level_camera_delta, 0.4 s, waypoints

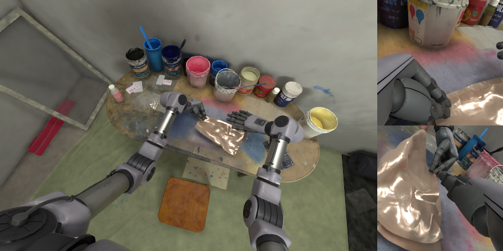R 274 705 298, -13 99 11, -76 -17 63, 29, tips 56 104 75, 30 143 97, 5 153 102, -20 145 98, -44 122 85. L 81 723 387, 53 69 -49, -51 -20 -84, 0, tips 14 -41 125, 21 -51 126, 5 -46 124, -12 -43 56, -28 -40 51. Base. Camera 1248, 0 91 42, 100 0 0

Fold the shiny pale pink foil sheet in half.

R468559524500499499500t500500500i500500500m500499500r500500500l500500500 L499504498499500500500t503476490i499514495m500507496r500500500l500500500 B500500500
